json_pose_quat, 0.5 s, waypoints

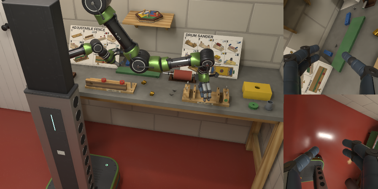R 98 -784 200, -31 -18 -93, -88 -32 35, 50, tips 0 -34 145, 12 33 147, -12 33 147. L 444 -213 198, 83 -39 -41, -54 -34 -77, 48, tips 0 33 146, 12 -32 146, -12 -32 147. Base. Camera -1150 -707 1102, 79 17 -59, 21 -98 -1
{"right": {"position": [0.098, -0.784, 0.200], "rotation": [0.164, 0.809, -0.558, -0.079], "gripper": 0.050, "thumb": [0.000, -0.034, 0.145], "index": [0.012, 0.033, 0.147], "middle": [-0.012, 0.033, 0.147]}, "left": {"position": [0.444, -0.213, 0.198], "rotation": [0.152, -0.630, 0.554, -0.522], "gripper": 0.048, "thumb": [0.000, 0.033, 0.146], "index": [0.012, -0.032, 0.146], "middle": [-0.012, -0.032, 0.147]}, "base": [0.000, 0.000, 0.000]}

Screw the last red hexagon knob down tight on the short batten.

{"right": {"gripper": 0.051, "thumb": [0.000, -0.035, 0.145], "index": [0.012, 0.033, 0.146]}, "left": {"position": [0.431, -0.159, 0.165], "rotation": [0.108, -0.841, 0.346, -0.402]}}
